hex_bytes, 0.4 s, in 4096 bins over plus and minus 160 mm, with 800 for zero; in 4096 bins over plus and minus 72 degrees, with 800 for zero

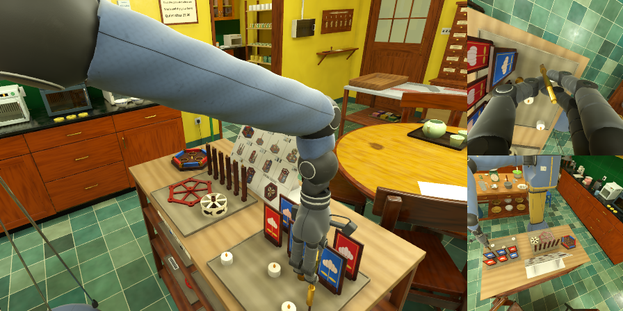R 152 531 446, 0 99 -10, -63 -8 -78, 0, tips 0 -9 175, 15 12 178, -15 2 175. Base. Camera 679, -2 45 89, 100 5 0

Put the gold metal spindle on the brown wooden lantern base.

7F08077E2800800800FFF8008107F28007E57EE8007F37F6800800800
